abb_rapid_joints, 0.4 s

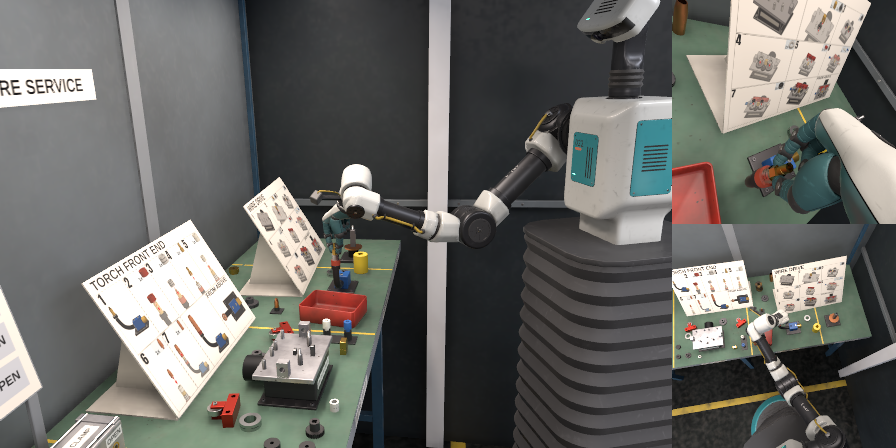R joints 42 -4 70 -39 -99 64, 580 -300 150, 0 0 -100, 30 -95 0, 0, tips 11 36 123, 19 57 125, 6 44 66, -9 40 58, -21 39 53. Torso joints 456. Base. Camera 776 1044 600, -14 -95 -27, -99 16 -4
MoveAbsJ [42.2,-3.6,70.5,-38.8,-98.6,63.7], vmax, fine, tool0;
g_MoveTo 0.0;
Set_thumb [10.8,35.5,123.2];
Set_index [19.4,57.3,125.0];
Set_middle [6.3,43.7,66.1];
Set_ring [-9.5,40.4,58.2];
Set_little [-21.0,39.2,52.7];
Set_torso [456.4];
Set_base [0.0,0.0,0.0];

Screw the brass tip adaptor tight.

MoveAbsJ [46.4,-4.1,62.2,-41.3,-103.8,77.6], vmax, fine, tool0;
Set_thumb [22.7,57.5,114.2];
Set_index [19.8,36.3,115.2];
Set_middle [6.3,44.7,63.1];
Set_ring [-10.5,41.9,56.7];
Set_little [-20.8,40.0,51.8];
Set_base [0.0,-0.1,0.0];
